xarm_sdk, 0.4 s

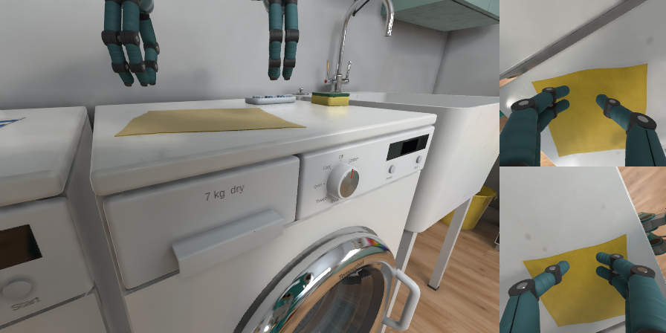R 502 -315 81, 0 0 -100, -86 51 0, 39, tips 0 -29 145, 12 27 146, -12 27 146. L 583 -111 73, 0 0 -100, 86 -51 0, 39, tips 0 28 145, 12 -27 147, -12 -27 147. Camera 170 -49 64, 79 -50 -35, -53 -85 0
right.set_servo_cartesian([502.1, -314.7, 81.2, 179.9, -0.2, -120.8])
right.set_gripper_position(262)
right.move_thumb(0.0, -28.6, 145.1)
right.move_index(11.5, 27.3, 146.2)
right.move_middle(-11.5, 27.3, 146.2)
left.set_servo_cartesian([582.8, -111.5, 73.0, 179.9, 0.0, 59.2])
left.set_gripper_position(261)
left.move_thumb(0.0, 28.4, 145.3)
left.move_index(11.5, -27.4, 146.7)
left.move_middle(-11.5, -27.4, 146.7)

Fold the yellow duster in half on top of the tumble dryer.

right.set_servo_cartesian([529.9, -297.5, 52.3, 180.2, -0.3, -110.0])
right.set_gripper_position(265)
right.move_thumb(0.0, -29.0, 145.2)
right.move_index(11.5, 27.7, 146.3)
right.move_middle(-11.5, 27.7, 146.3)
left.set_servo_cartesian([592.1, -119.5, 54.2, 180.0, 0.0, 70.0])
left.move_thumb(0.0, 28.5, 145.9)
left.move_index(11.5, -27.8, 147.0)
left.move_middle(-11.5, -27.8, 147.0)
